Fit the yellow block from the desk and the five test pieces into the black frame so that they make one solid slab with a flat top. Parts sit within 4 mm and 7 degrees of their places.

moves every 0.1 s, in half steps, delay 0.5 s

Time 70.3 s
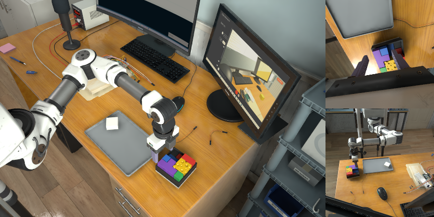C547 R499706390501600500574500568067e426649448

R440500561501522502500e414520504
R438502561501522502500
R436502562501522502500
R435500560500522500500
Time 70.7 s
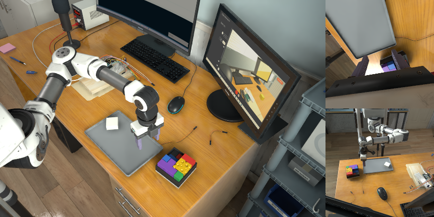C547 R487706401500600500583500556067e412650451

R434500559500522500500
R436500558501522502500
R439502559501522502500
R441508558501522502500
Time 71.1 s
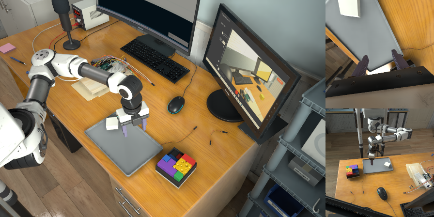C547 R472706416500600500592500539067e386655451

R446514551500520500500
R464528532500512500500
R482540515
R495536504
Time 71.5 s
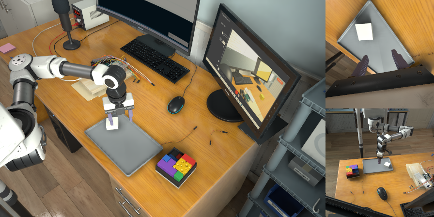C547 R459706428501600500597500525067e372658448

R501526502
R500514500
hold
hold
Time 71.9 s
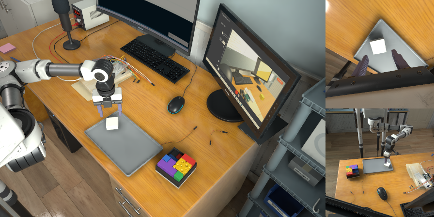C547 R448711438500600500599500511067e358663443

hold
hold
R500502500
R501508502
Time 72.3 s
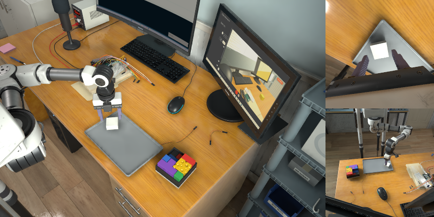C547 R448716439500600500599500511067e358665442

R501514502
R501518502e504516500
R501522502
R503522501
R502516499
R502510499
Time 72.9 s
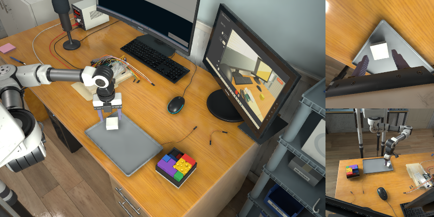C547 R448717439500600500599500511067e357665442

hold
R500502500
R500500500500500500471
hold
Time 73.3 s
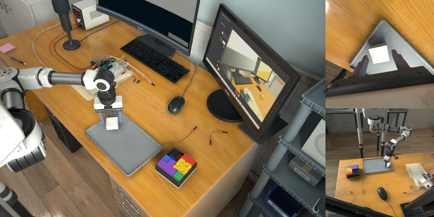C547 R448722439500600500599500511067e358668442

hold
hold
hold
hold
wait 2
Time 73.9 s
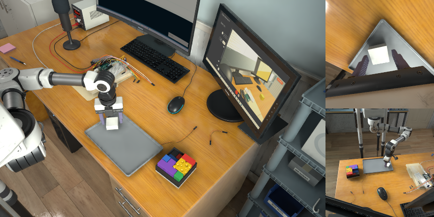C547 R448722439500600500599500511067e358669442

hold
hold
R500492500
R499484498
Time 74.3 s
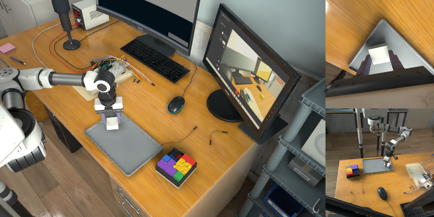C547 R448722439500600500599500511050e358669443

R500470500
R500456500
R502444499
R505440496498498501500
R524446485498492501500
R546458470500486500500
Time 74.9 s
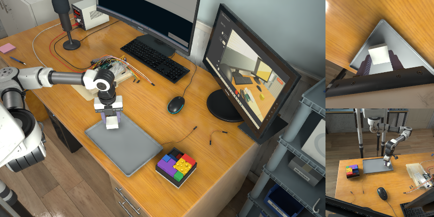C547 R448720439500600500599500511050e358668443

R561476459500482500500
R565492455500480500500
R566500457500478500500
R568500456500478500500
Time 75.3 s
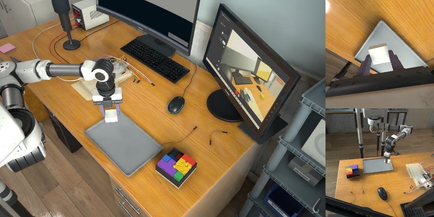C547 R450706437500600499599500514050e361660444

R567500454500480500500
R565500455499480498500
R565498455499478498500e578492506
R564496453500478500500e582490502
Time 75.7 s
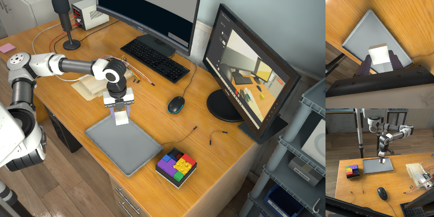C547 R462703429499600500596501527050e373656448

R566498452500480500500e581488498
R567500454499480498500e581492494
R565500455502480499500e581490489
R565498455502478499500
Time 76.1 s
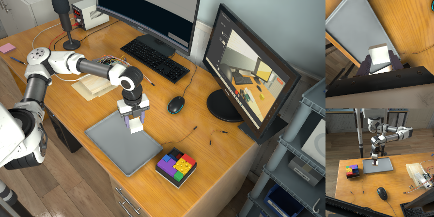C547 R479703418500600499590501544050e395652452

R567498454499478498500
R565502455499480498500
R562502458500480500500
R557502461500482500500
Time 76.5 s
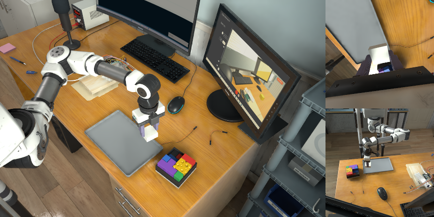C547 R493703408499600500582501558050e414649451

R545512468499486498500
R531520477499490498500
R517522488
R505518498502498499500
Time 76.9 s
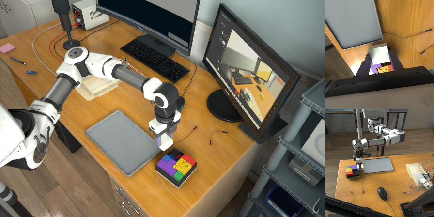C547 R508703398499600500571501570050e431647446

R501510502
hold
hold
hold
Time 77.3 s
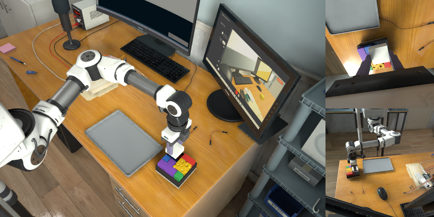C547 R515706393500600499566501575050e438648443

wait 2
R502500499
R503502501
R503504501
R502506499
R502508499
R500510500
